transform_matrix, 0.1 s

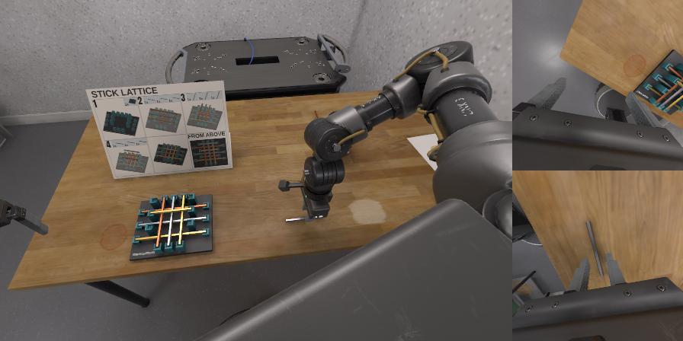R 348 -319 30, 0 0 -100, 95 -32 0, 30. L 521 360 175, 0 0 -100, 0 -100 0, 110. Base. Head -26 52. Camera 118 -33 663, 55 -27 -79, -44 -90 0
right matrix: 0.324 0.946 0.001 0.348 0.946 -0.324 0.002 -0.319 0.002 0.001 -1.000 0.030; gripper: 0.030
left matrix: 1.000 0.000 -0.001 0.521 0.000 -1.000 0.000 0.360 -0.001 0.000 -1.000 0.175; gripper: 0.110
base: 0.000 0.000 0.000
head: -0.454 0.908

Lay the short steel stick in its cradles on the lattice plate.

right matrix: 0.324 0.946 0.002 0.348 0.946 -0.324 0.002 -0.318 0.002 0.001 -1.000 0.028
left matrix: 1.000 0.000 0.000 0.521 0.000 -1.000 0.000 0.361 0.000 0.000 -1.000 0.175
